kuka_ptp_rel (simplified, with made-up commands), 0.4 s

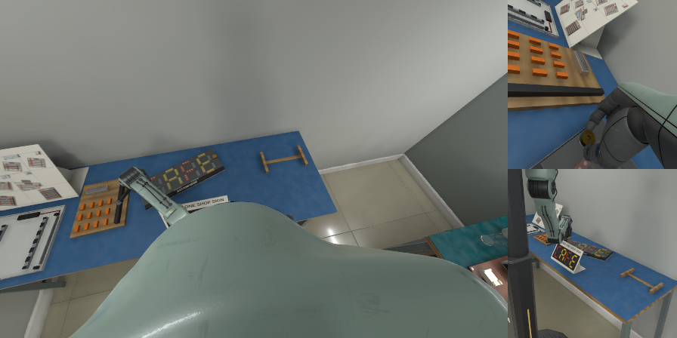R joints -39 27 72 4 -62 -6, 590 455 53, 0 1 -100, 72 70 1, 9, tips 13 37 148, 26 76 150, 8 54 83, -13 51 75. Torso joints 698. Base. Camera 96 -17 863, 50 -14 -86, -26 -96 0

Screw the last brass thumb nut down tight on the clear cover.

GRIP(12.1)
SET_thumb({thumb_x 0.8, thumb_y -12.2, thumb_z 2.4})
SET_index({index_x -3.4, index_y 12.5, index_z 3.0})
